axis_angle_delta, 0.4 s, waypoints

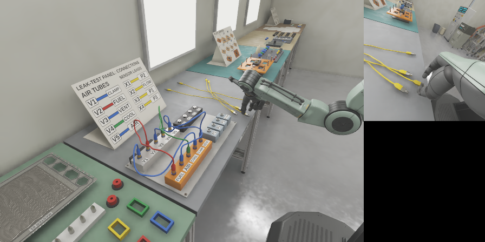R 574 -130 887, 23 -13 -97, -42 -91 2, 17, tips 19 31 149, 20 81 150, 8 53 89, -13 48 80. Base. Camera 373 808 1410, 45 -70 -55, -85 -53 -2

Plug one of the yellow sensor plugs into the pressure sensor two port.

position: 0.9 -0.5 -1.7; rotation: 0.06 -0.25 0.97 0.5; gripper: 1.7; thumb: 0.0 0.1 0.1; index: 0.0 0.1 0.0; middle: 0.0 0.0 -0.1; ring: 0.0 0.0 -0.1
base: 0.0 0.0 0.0
